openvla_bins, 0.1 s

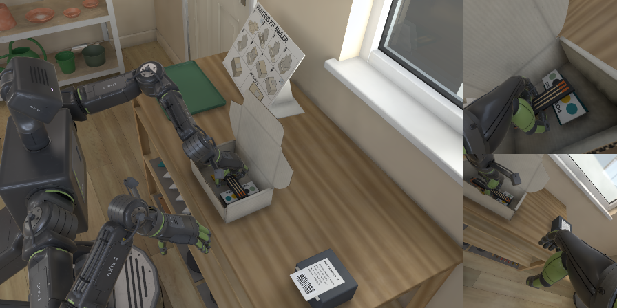R -118 222 1032, -2 71 71, 94 -23 25, 78, tips 15 1 124, 21 93 126, 4 93 126, -12 94 122, -27 93 108. L -1 91 1357, -2 70 71, -88 33 -34, 22, tips 17 -21 106, 17 -71 108, 6 -45 62, -10 -43 56, -22 -42 51. Base. Camera 1843, 2 -70 -71

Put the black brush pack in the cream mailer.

128 128 128 128 128 128 206 128 128 128 128 128 128 128 128 128 128 128 128 128 128 128 128 128 128 128 128 128 74 129 128 128 128 128 128 128 128 130 128 128 129 128 128 129 128 128 128
